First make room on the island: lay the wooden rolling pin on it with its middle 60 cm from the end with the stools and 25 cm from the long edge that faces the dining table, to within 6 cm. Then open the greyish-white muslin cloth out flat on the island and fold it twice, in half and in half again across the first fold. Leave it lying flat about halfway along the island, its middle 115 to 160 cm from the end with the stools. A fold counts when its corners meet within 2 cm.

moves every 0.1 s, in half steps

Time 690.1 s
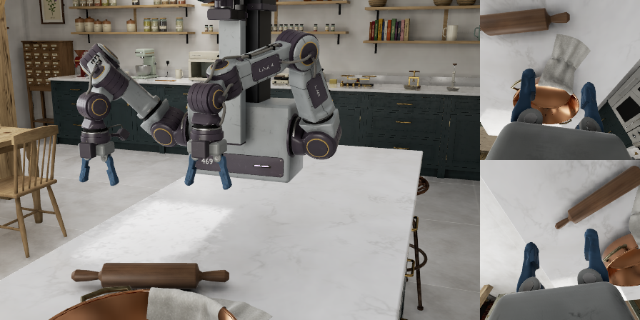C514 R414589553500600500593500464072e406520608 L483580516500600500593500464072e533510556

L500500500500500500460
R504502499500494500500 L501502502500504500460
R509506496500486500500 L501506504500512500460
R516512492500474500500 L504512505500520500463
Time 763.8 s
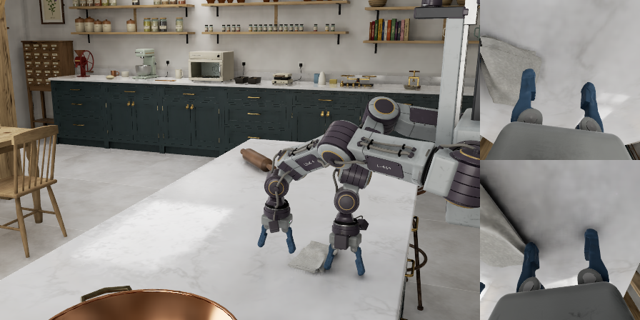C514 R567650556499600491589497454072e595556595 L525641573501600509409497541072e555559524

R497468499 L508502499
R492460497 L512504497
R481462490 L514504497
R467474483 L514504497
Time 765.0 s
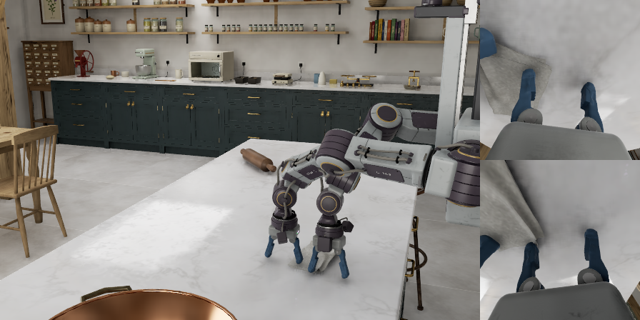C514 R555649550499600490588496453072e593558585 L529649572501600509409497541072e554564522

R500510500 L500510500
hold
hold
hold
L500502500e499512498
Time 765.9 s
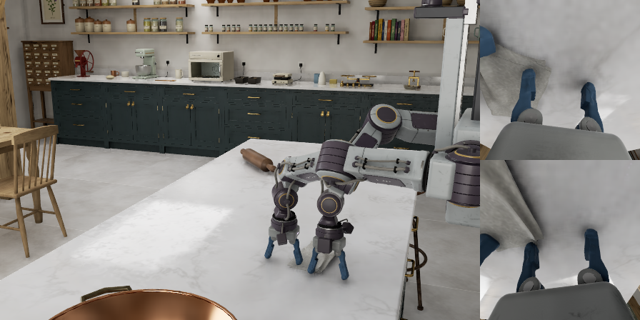C514 R555650550498600491588498453072e593559585 L529650573501600509409497541072e553570522

Le506542504
Le508540503
Le509536507
Le509532507
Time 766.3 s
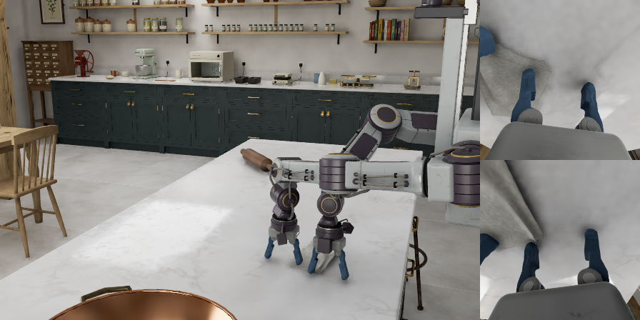C514 R555650550498600491588498453072e593559585 L529650573501600510409497541072e554576523

Le509528507
Le509526505
hold
Le506524498
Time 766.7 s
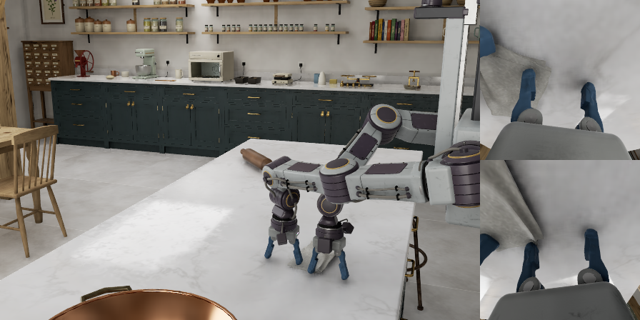C514 R555650550498600491588497453072e593559585 L529650573501600509409497540072e556580524

hold
L499502498e502524493
L496502500e501514497
L494500500
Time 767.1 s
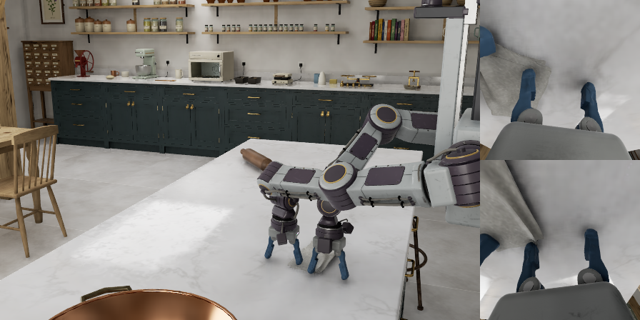C514 R555650550498600491588497453072e593559585 L529650573501600509409497541072e556583523

L490500502
L489500504
L490500506
L491500506
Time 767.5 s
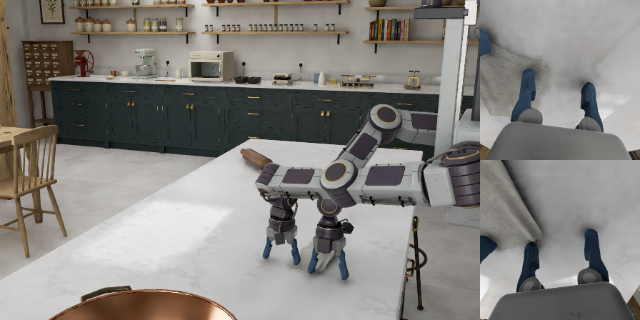C514 R555650550498600491588497453072e593559585 L528650573501600509409498541072e557581525

L493502505
hold
hold
hold
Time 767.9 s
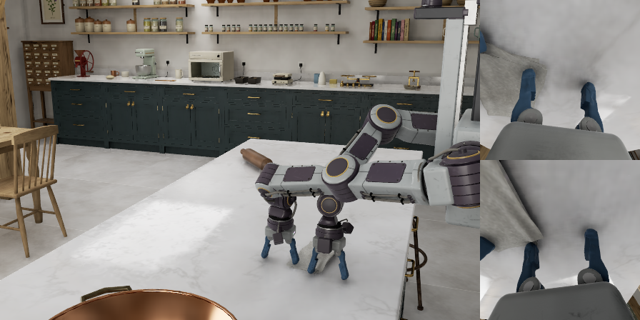C514 R555650550498600491588497453072e593559585 L527650573501600509409497541072e559579527

hold
hold
L498486501
L498468501
L499452503
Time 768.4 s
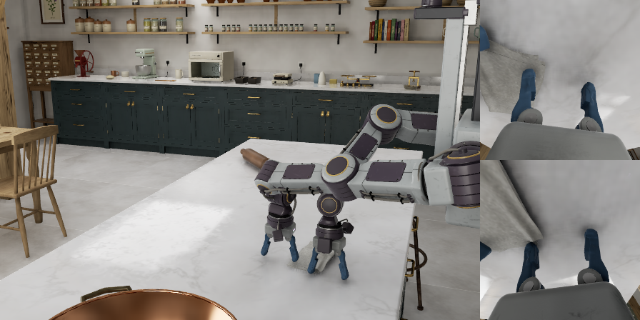C514 R555650550498600491588498453072e593559585 L527647574501600509409497541072e558579527

L501450502e506462515
L500462500
hold
hold
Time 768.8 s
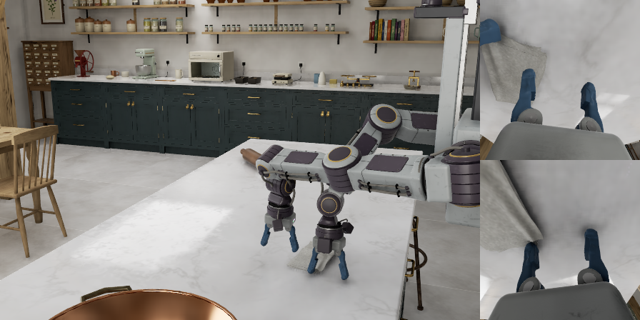C514 R555650550498600491588497453072e593559585 L527641574501600509409497541072e558574528

hold
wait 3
R502500499 L500496500
R502490499e501492502 L500486500e509480512
R502474499e501476502 L500470500e508464510
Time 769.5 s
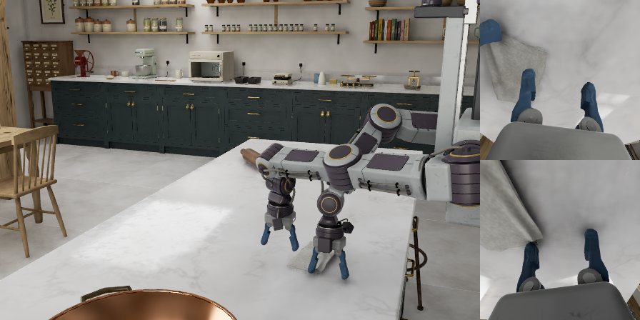C514 R555649550498600491588497453072e593559585 L527640574501600509409497541072e558573528

R500454500e501456502 L500452500e507448508
R500438500e501440502 L500438500e501440502
R500430500e501432502 L500430500e500436500
R500430500e501432502 L500432500e500436500
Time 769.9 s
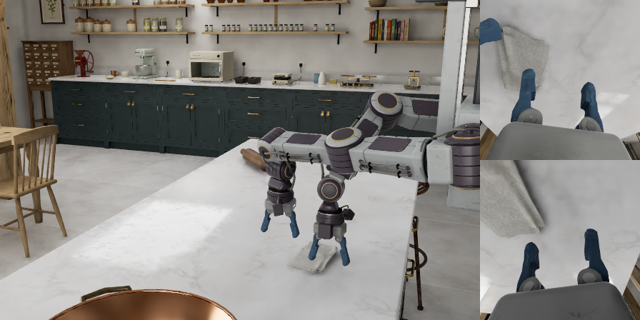C514 R555639550499600491588497453072e593550586 L527629574501600509409497541072e559564529

R500434500e501436502 L499436498e501438502
R500440500e500440500 L501440497e500440500
R500444500e500442500 L502442499e500442500
R500442500e500442500 L502442499e500442500
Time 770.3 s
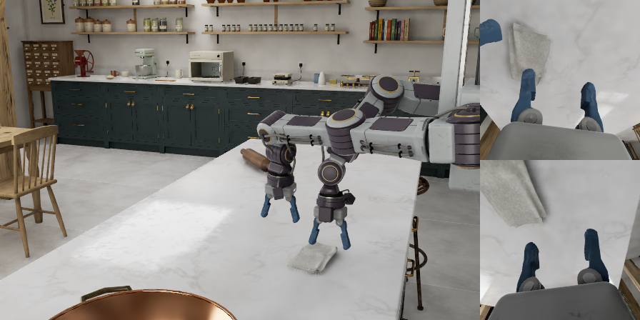C514 R555629550499600490588497453072e593540586 L527619574501600509409497541072e559553529

R500442500e500442500 L500442500e499444498
R500448500e500446500 L499450498e500446500
R500462500e499458498 L500462500e503456501
Le503474501
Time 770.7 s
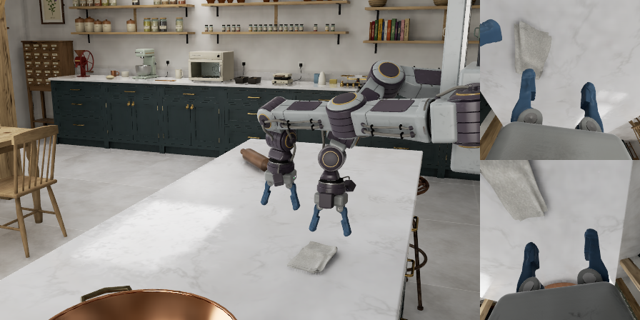C514 R555621550499600490588497453072e593531586 L527611574501600509409497541072e559544529

hold
L500498500500500500500
hold
hold
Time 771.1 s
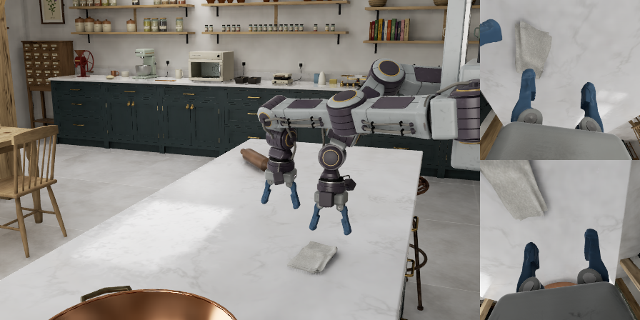C514 R555620550499600490588497453072e593530585 L527611574501600509409497541072e559543529

hold
hold
hold
hold
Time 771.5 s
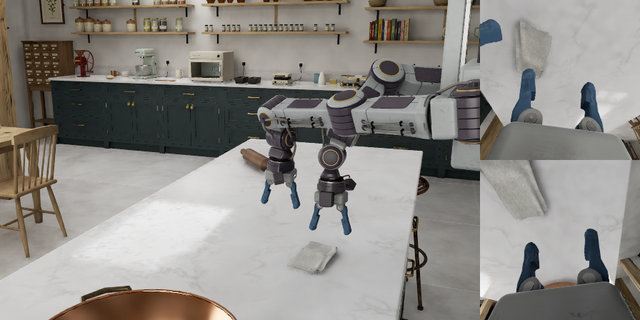C514 R555620550499600490588497453072e593530585 L527611574501600509409497541072e559543529

done
